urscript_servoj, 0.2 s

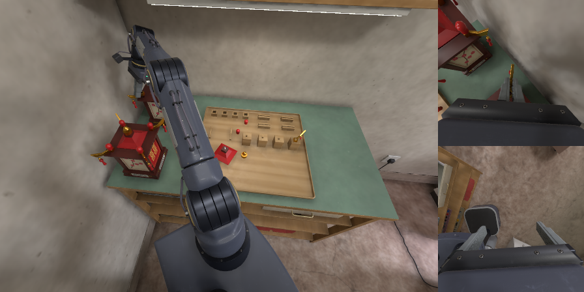R joints 28 1 1 83 -18 87 -28, 342 -463 348, 0 0 -100, 0 -100 0, 110. L joints 83 43 -10 32 -19 91 103, -4 795 198, -44 -8 -90, -18 98 0, 5. Torso joints 480. Base. Head 62 55. Camera 5 65 723, 27 51 -82, 88 -47 0
servoj([0.4841, 0.0165, 0.0124, 1.4460, -0.3113, 1.5184, -0.4804]) # right
rq_move(0) # right
servoj([1.4554, 0.7485, -0.1678, 0.5640, -0.3403, 1.5831, 1.7906]) # left
rq_move(243) # left
set_torso([0.480])
set_base([0.000, 0.000, 0.0000])
set_head([1.0813, 0.9592])

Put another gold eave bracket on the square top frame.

servoj([1.4544, 0.7507, -0.1684, 0.5758, -0.3397, 1.5700, 1.7960]) # left
rq_move(255) # left
set_base([0.000, 0.000, -0.0003])
